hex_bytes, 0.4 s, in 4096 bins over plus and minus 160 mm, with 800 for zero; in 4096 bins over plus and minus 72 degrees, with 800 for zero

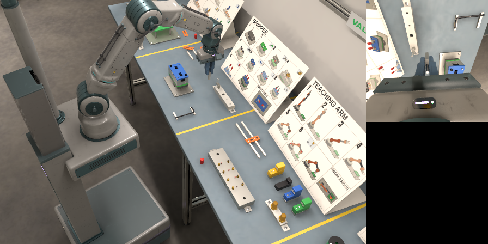R 117 1020 1237, 1 100 2, -92 1 -39, 9. Base. Camera 1160, 0 74 67, 100 0 0

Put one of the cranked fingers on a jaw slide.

4EAB8E78E7FE7EE809FEF800800800
